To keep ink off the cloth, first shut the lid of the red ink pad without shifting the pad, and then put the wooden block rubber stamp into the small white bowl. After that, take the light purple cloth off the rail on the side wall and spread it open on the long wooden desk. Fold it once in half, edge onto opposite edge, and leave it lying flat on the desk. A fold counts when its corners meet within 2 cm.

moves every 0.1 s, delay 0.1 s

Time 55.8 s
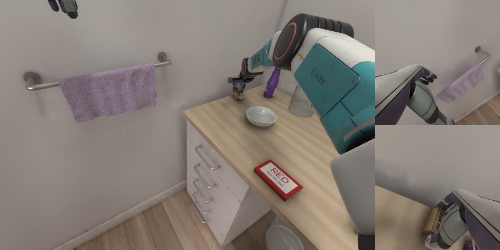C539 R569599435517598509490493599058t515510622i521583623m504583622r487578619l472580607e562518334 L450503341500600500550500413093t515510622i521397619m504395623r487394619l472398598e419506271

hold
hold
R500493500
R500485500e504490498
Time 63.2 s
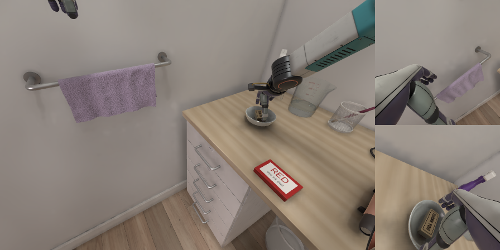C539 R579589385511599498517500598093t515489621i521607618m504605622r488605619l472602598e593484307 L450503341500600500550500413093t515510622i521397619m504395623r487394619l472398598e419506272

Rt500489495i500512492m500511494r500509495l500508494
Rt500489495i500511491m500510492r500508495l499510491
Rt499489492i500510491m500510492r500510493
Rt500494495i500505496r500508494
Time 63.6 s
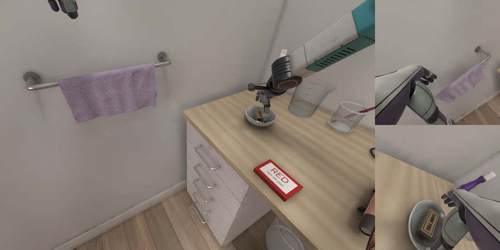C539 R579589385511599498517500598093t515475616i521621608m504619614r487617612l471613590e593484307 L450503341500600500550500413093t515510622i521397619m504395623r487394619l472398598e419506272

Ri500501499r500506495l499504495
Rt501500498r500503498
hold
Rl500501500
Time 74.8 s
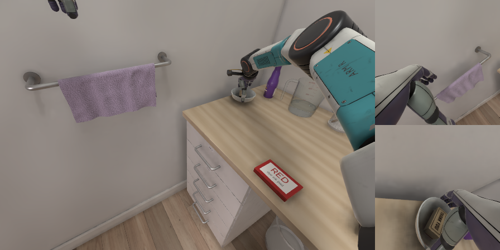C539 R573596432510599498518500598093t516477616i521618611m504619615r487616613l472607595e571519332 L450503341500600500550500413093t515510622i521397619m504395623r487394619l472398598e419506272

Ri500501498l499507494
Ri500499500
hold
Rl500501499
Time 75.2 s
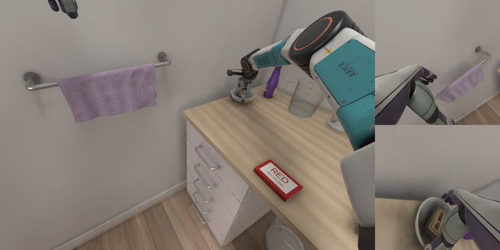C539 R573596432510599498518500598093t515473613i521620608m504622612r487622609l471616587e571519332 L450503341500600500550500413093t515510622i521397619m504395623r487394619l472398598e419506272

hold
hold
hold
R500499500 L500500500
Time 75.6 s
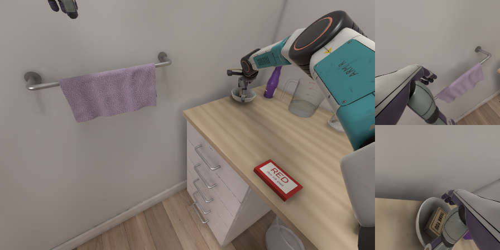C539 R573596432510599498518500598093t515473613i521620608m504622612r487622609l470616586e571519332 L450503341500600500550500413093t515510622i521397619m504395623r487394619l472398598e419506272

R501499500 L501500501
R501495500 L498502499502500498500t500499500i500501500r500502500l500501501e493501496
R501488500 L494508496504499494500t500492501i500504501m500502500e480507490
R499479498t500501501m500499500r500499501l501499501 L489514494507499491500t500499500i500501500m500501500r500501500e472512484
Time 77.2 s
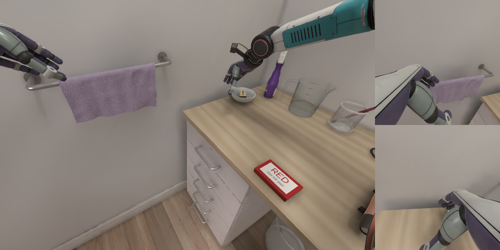C539 R547572404470595498506504600093t515490622i521604619m504605623r487606619l472603597e596495313 L434528334550577540557505418068t515495622i521411622m504411623r488410620l472408603e387542239

R467499484500496515500t500507500i500496501m500496500r500494500l500493504 L488521493509498487500i500504500m500505500r500504500
R466499485500496515500t500506500i500494502m500493500r500492500 L487521493509498488500t500495500i500505500m500505500r500505500l500504501
R465500485500496515500t500506500i500492502m500491500r500495500 L486521494508498488500t500497500i500504500m500505500r500505500l500504501
R465500485500496515500t500507500i500492502m500489500r500494500l500496502 L486522495509498488500t500495500i500506500m500505500r500505500l500507502
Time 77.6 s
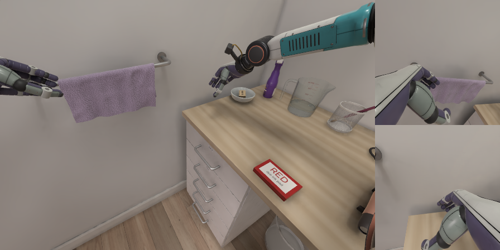C539 R528571396447585494497505600083t515499622i521596621m504597623r488596619l472595602e600500312 L428538332564557552561504421056t515490622i521419623m504418623r488416620l472414605e385556225

R465500485500496514500t500509500i500491501m500490500r500495500 L486524495510499487500t500493500m500505500r500505500l500507502
R465500485500496514500t500510500i500491501m500490500r500492500l501494502 L486527497510499486500t500490500i500505500m500505500r500505500l501507502
R465501485500496515500t500509500i500495500m500495500r500491500l501493502 L485530500510498486500t500496500m500502500r500506500l501502500
R464503485500496515500t500507500i500495500m500495500r500490500l500491503 L483534504510498486500t501488497i500509499m500504499r500506500l500504501e511523479
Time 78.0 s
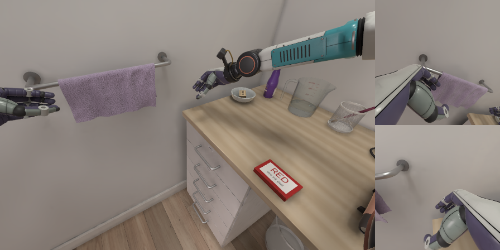C539 R512571389430571490490504599060t515509622i521585623m504584623r488588619l472589604e600505314 L422549331572535560563503423042t516482622i521425623m504424623r488422620l472422607e387568211

R462506485500497514500t500506500m500495500r500495500 L482539509510498486500t499503500i500501500m500503500r500502500l500502500e511520486
R462508486500497512500t500506500i500495500m500495500r500495500l500494502 L483540513509498487500t499501500i500501500r500503500l500503500
R465510488500498509500t500506500i500495500m500495500r500495500 L485536515508499490500t499500501e507510504
R469511490500498507500t500507500i500495500m500494500r500495500l501495501 L486531516506499492500t501488498i500505500m500502500l500501500e511513509
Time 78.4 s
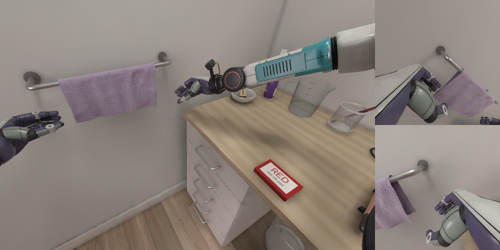C539 R495573383418556487485501599047t515517622i521579623m504579623r488580619l472580607e596512319 L415565335575511565565501424037t515480622i521428623m504427623r488427620l473425607e392577205

R474508492500498506500i500495500m500494500r500495500l500495501 L487524513504498494500t500500501i500499500m500501500
R483507495t500499500i500495500r500495500 L493518509503499496500t500499500i500499500
R492503497500500502500t500499500 L497509504502500498500t499504501m500499500
Rt500501500i500499500 Lt500501500
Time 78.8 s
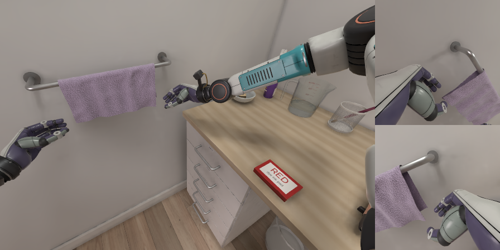C539 R484577380415551485483500598037t515521622i521573623m504572623r488574619l472575608e587512324 L410575341575500567567500425032t515476622i521428623m504428623r488428620l472426608e398585210

Rt500507498i500498499m500498499
Rt500502500i500499500m500500499
Rm500501500
hold
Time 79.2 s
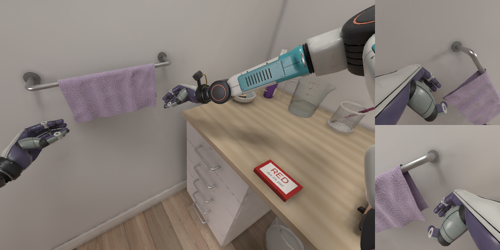C539 R484577380415550485483500598032t515524622i521571623m504571622r488573619l472575608e587512324 L410575341575500567567500425034t515477622i521428623m504428623r488428620l472426608e399586210

R501498499i500501500
R500498499 L501498499
R501499499
hold
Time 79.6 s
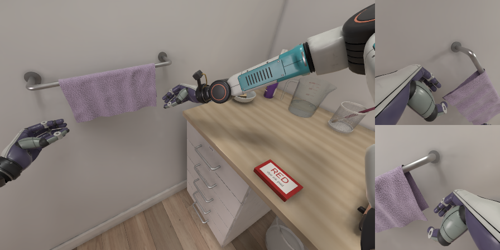C539 R484576380415550485483500599035t515523622i521572623m504573623r488573619l472575608e587512324 L410574340575500567567500425034t515477622i521428623m504428623r488428620l472426608e399586210

hold
L500500500
R498499499 L502499500
R491501499 L508496501
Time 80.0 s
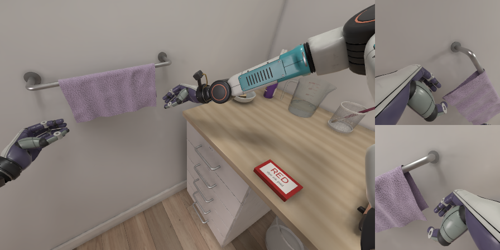C539 R484577380415550485483500599035t515523622i521572623m504573623r488572619l472575608e587512324 L410574340575500567567500425034t515477622i521428623m504428623r488428620l472426608e399586210

R485502498 L513494504
R482502495 L515495506e495493505
R483501493 L516496507e502502508
R485500492 L514498507e507507508
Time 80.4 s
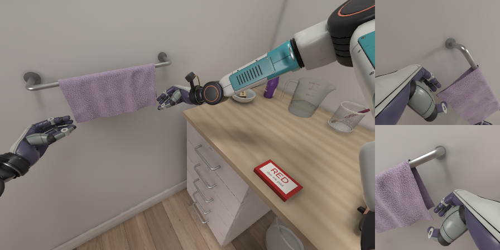C539 R479577379415550485483500598035t515523622i521572623m504573623r488572619l472575608e580509327 L415573342575500567567500425034t515477622i521428623m504428623r488428620l472426608e397583211

R488499493 L510499506e507507507
R493499496 L505499502e503503503
L502500500e501501500
hold
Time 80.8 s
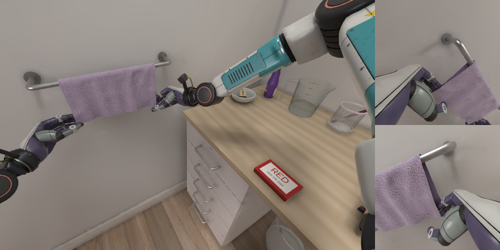C539 R474577376415550485483500599035t515523622i521572623m504573623r488572619l472575608e574505328 L419572344575500567567500425034t515477622i521428623m504428623r488428620l472426608e399586214

Rt500503500i500498500m500498500r500498500l500498500 Lt500498500i500501500m500502500r500503500l500505500
Rt500506500i500496500m500495500r500495500l500496500 Lt500495500i500503500m500505500r500505500
Ri500496500m500495500r500495500l500495500
Ri500496500m500496500 Lt500496500i500503500m500504500l500502500
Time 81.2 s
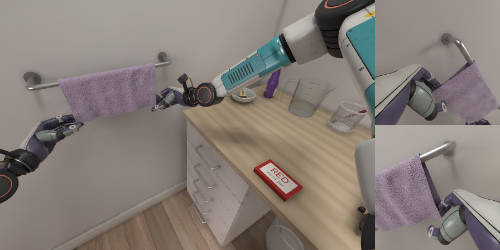C539 R474578376415550485483500599028t515526622i521570623m504569623r488569619l472572608e574505328 L419572344575500567567500425028t515474622i521430623m504431623r488431620l472430608e399586214

Rt500505499m500499500 Lt500499500i500499500m500501500
Rt500500499i500499500 Lt500493498i500503499m500502499
Ri500499500m500499500 Lt500499500i500501500m500501500
Rt500498500m500499500 Lt500498500i500500501
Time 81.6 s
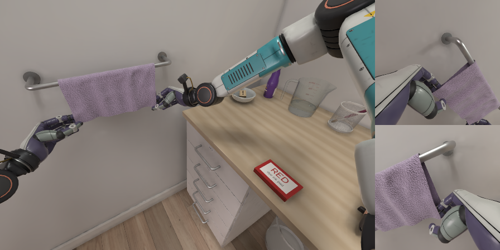C539 R474578376415550485483500599022t515530622i521567623m504567623r488567619l472569608e574505328 L419572344575500567567500425023t515471621i521431623m504433623r488433620l472431608e399586214

R500499500 L500499500t501492498i500503500m500503500
R499499500 L499500500t500502501i500499500m500499500
R499499499t500501500i500498500m500498500r500498500l500497500 Lt499501501i500503500m500501500r500503500l500502500
Rt500501500i500499500m500499500r500496500l500496500 L502499501t499502501i500501500r500504500l500503500
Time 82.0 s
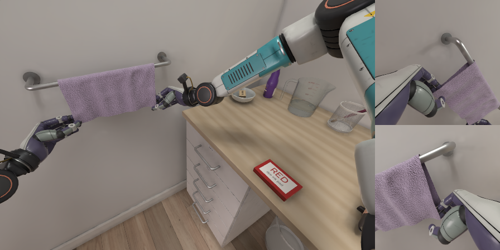C539 R473577376415550485483500598023t515528622i521566623m504566623r488567619l472569608e574505328 L419572344574500567567500426018t516467621i521433623m504435623r488433620l472431608e399586214

R499500499t501506499i500497500m500498500r500494500l501494500 L504499503t500494498i500505499m500502499r500506500l500506500
R499499499t500501500i500499500m500498500r500499500l501498500 L505499504t500499500m500501500r500502500l500502500
Rt500503500i500495499m500495500r500497500l500497500 L504500504t500497500i500505499m500504500r500503500l500504500
Rt499502501l500498500 Lt500499501i500501500l500502500
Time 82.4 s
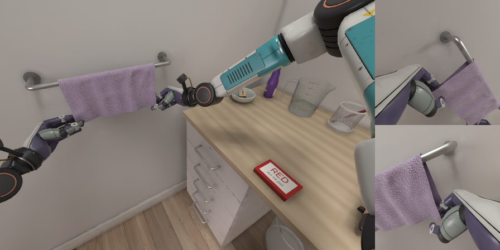C539 R473577376415550485483500598017t516531621i521564623m504564623r488563619l473564608e574505328 L421572346575500567567500425013t515466621i521438622m504436622r488438620l472436608e401587215

R500500499t500503501m500497500 Lm500504501
Rt499500500i500502501m500499500r500498500l500498500 Li500501500r500502500l500501500
Rt501506498i500499500m500498499r500495500l500496500 Lt500497500m500505500r500505500l500504500
Rt500502500i500502501m500498500r500498500l500498500 Lt500496500m500506500r500505500
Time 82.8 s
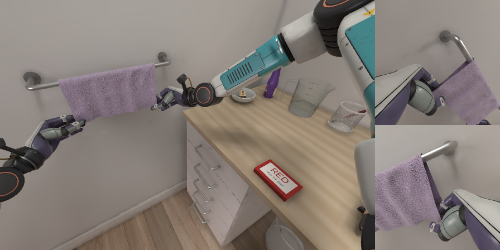C539 R473578376415550485483500599012t515534622i521561622m504560623r488560619l472561608e573505328 L421572346575500567567500425009t515464622i521439622m504441623r488440620l472438608e401587216

Rt500504500i500498499m500495500r500496500l500496500 Lt500496500i500501500m500506500r500506500l500504500
Rt500502501i500498500r500495500l500494499 Lt500496500m500505500r500505500l500504500
Rt500504500m500495500l500494499 Lt500496500i500501500l500504499
Rt500504500i501500500m500495500r500495500l500495499 Lt500496500i500503499m500506499r500505500l501505499
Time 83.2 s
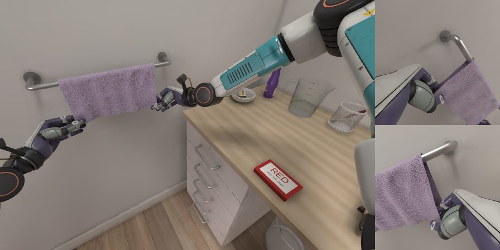C539 R473578376415550485483500598004t515538622i521559622m504555623r488554620l472555607e573505328 L421572346575500567567500425000t515460622i521440622m504448623r488448620l472444607e401587216

Rt500504500i500499500m500495500r500495500l500496499 Lt500496500i500504499l500505499
Rt500504500i500496499m500498500r500499500l501500500 Lt500495499m500505499r500503500l501500500
Rt500504500i500495499m500496500r500497500l500498500 Lt500494499i500498500l500501500
Rt499505500 Ll500502500
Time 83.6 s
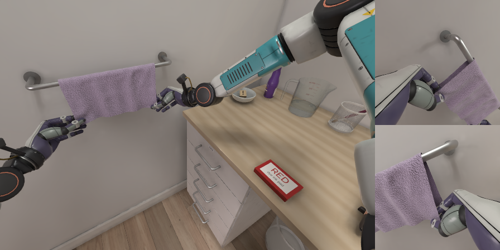C539 R473578376415550485483500598000t516542622i521557622m504551623r488550620l472552607e573505328 L421572346575500567567500425000t516458623i521444621m504449624r488452620l472448607e401587216

Rt499505499i500497499 Lt499494499i500498501
Rt500506499i500495499 Li500498501
Rt500503499i500496499 L501499500
Ri500497499 Lt499498499i500501500
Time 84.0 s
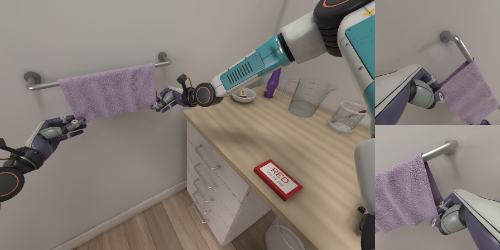C539 R473578376415550485483500599000t515542623i522555621m504551624r488548620l472550606e573505328 L421572346575500567567500425000t516457623i521440622m504449625r488452620l472450606e401587216

Ri500495498 Li500504499m500504498
hold
R499499499 Li500504499
Ri499505502 Li500502500
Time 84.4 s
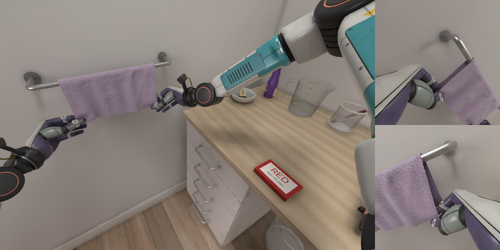C539 R473578376415550485483500599000t515541623i522554621m504550624r488548620l472550606e573505328 L421572346575500566566500425000t516457623i521443622m503449624r488452620l472450606e401587216

Ri499506502
Li500503499
Ri500499500 Li500504499
Ri500496499
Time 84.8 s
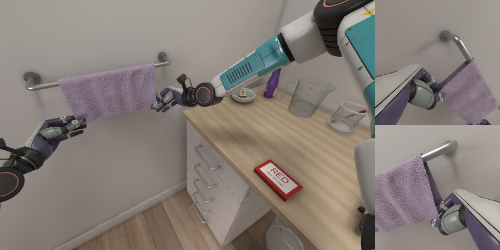C539 R473577376415550485483500599000t515542623i521559622m504550624r488548620l472550606e573505328 L421572346575500567567500425000t516458623i521444621m503449624r488452620l472450606e401587216

Ri500495499
Ri500496499 Li500504499
Ri500496499 Li500505499
Ri500495499
Ri500495499
Ri500495499 Li500505499
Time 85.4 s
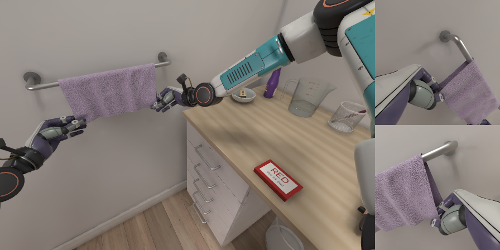C539 R473577376415550485483500599000t515541623i522555621m504550624r488548620l472550606e573505328 L421572346575500567567500425000t515458623i522445621m503450624r488452620l472450606e401587216

Ri499494498 Li500505498
Rt501512495m501495498 Li499506498
Rt502520491i498490497m501493497 L501499499t500489495i499505498m501505498
Rt503526487i498487495m501491496 Lt502481491i498509497m501507497
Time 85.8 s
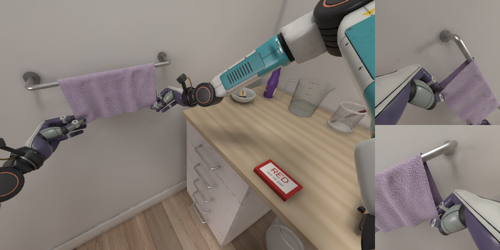C539 R473577376415550485483500599000t515541623i522554621m504550624r488548620l472550606e573505328 L421572346575500567567500425000t515459624i522446621m503450624r488452620l472450606e401587216

R499500500m501491495 Lt503474486i498513495m501509495
Lt503474487
hold
Lm502508496
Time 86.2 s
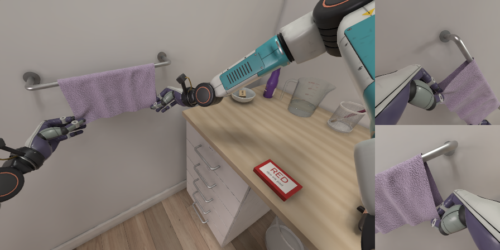C539 R473577376415550485483500598000t515542623i519554621m505550624r488548620l472550606e573505328 L421572346574500567567500426000t514458623i519447621m503451623r488452620l472450606e401587216

hold
hold
hold
hold
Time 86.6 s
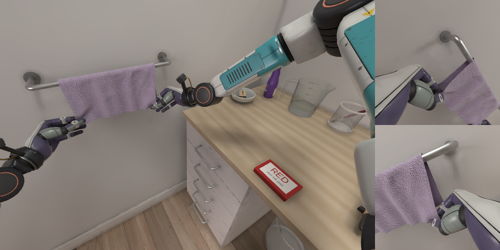C539 R473577376415550485483500598000t515542623i519553621m505550624r488548620l472550606e573505328 L421572346574500567567500426000t514458623i519447621m504450624r488452620l472450606e401587216

R502500500 L502500501
hold
hold
hold
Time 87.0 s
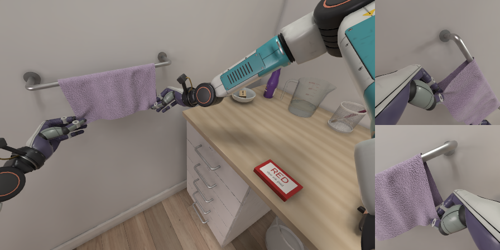C539 R473578376415550485483500598000t515542623i519553621m505550624r488548620l472550606e573505328 L421572346575500567567500425000t514458623i519447621m504450624r488452620l472450606e401587216

hold
hold
hold
hold
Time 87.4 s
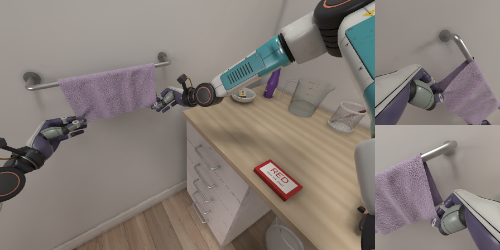C539 R473578376415550485483500598000t515542623i519553620m505550624r488548620l472550606e574505328 L421572346575500567567500425000t514458623i519447621m504450624r488452620l472450606e401587216

R501499499
hold
hold
hold
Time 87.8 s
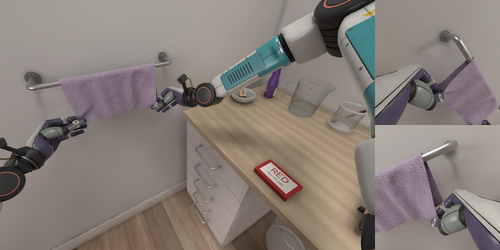C539 R473578376415550485483500599000t515542623i519553620m505549624r488548620l472550606e574505328 L421572346575500567567500425000t514458623i519447621m504450624r488452620l472450606e401587216

hold
hold
hold
hold
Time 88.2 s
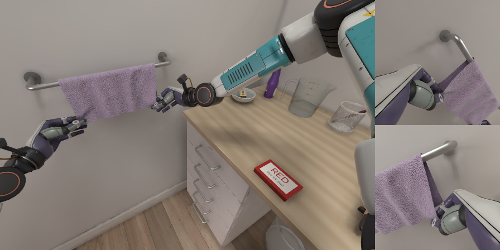C539 R473578376415550485483500599000t515542623i519553620m505549624r488548620l472550606e574505328 L421572346575500567567500425000t514458623i519447621m504450624r488452620l472450606e401587216

R500499500
hold
hold
hold
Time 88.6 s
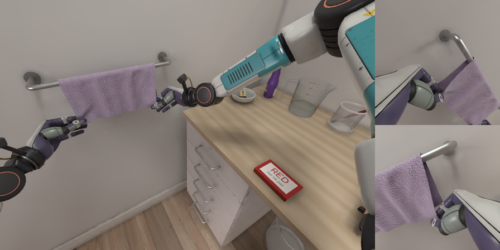C539 R473578376415550485483500599000t515542623i519553620m505549624r488548620l472550606e574505328 L421572347575500567567500425000t514458623i519447621m504450624r488452620l472450606e401587216

hold
hold
R503493495501497498500 L502495495499501500500
R506485490502494496500 L505489489498502500500
R509476484502490493500 L509481482497503500500
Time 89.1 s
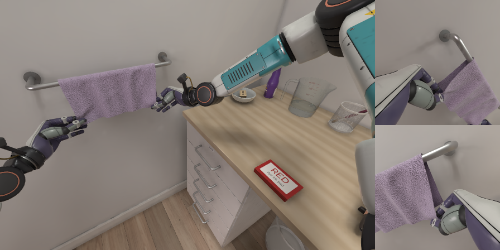C539 R474577375416551484481500598000t515542623i519553620m505549624r488548620l472550606e575504327 L422572346575500566566499425000t514458623i519447621m504450624r488452620l472450606e401587215

R512469478503487491500 L513476478496505501500
R514464477504487490500 L514474476495506501500
R512461477504487489500 L514471476494506500500
R511456479503491488500e517478480 L513464479494506500500
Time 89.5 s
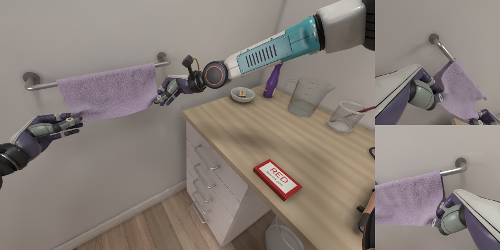C539 R479564366427562473465499594000t515542623i519553620m505549624r488548620l472550606e587501321 L427562337579505561561495421000t514458623i519447621m504450624r488452620l472450606e399586211

R511452482503498488500e505457475 L512458484495506500500
R509449487503505488500e495444469 L510453490495506500500
R509450493502511489500e486439464 L510451495495506500500
R509450496502514490500e485446462 L509451498495506501500
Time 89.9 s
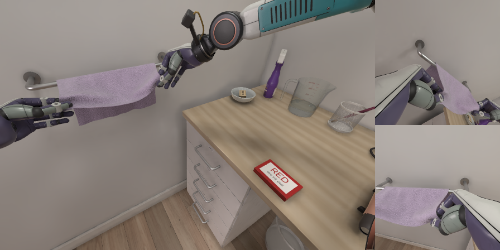C539 R484544359440576473461502592000t515542623i519553620m505549624r488548620l472550606e591485310 L432545329584510553554488417000t514458623i519447621m504450624r488452620l472450606e392577212

R508450497503515490500e490463467 L509452499495506501500
R508451497503515489500e495478476 L509452500496506500500
R509454498502515490500e498487485 L510454500496505500500
R514460498502515491500e500492489 L515461500496505500500
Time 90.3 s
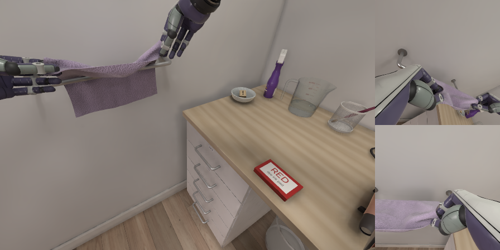C539 R489522358449585489483502599000t515542623i519553620m505549624r488548620l472550606e586467295 L437523328589514544546482413000t514458623i519447621m504450624r488452620l472450606e388565224

R522470498501516491500e503496492 L522470501496504500500
R532483498499516491500e511505497 L531483503497503500500
R540495499497516492500e519514502 L539495504498503500500
R546504500497516493500e521514498 L546504504498503500500
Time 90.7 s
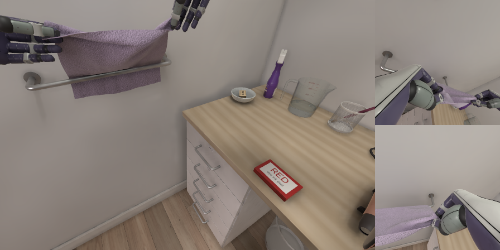C539 R499510358460592501508502600000t515542623i519553620m505549624r488548620l472550606e589466292 L446510329591517538541477412000t514458623i519447621m504450624r488452620l472450606e388555235

R550509500496516493500 L549507504498502500500
R551509499496516493500 L549508503498502500500
R551509499496516493500 L549508504498502500500
R550511500496516493500 L549510505498502500500
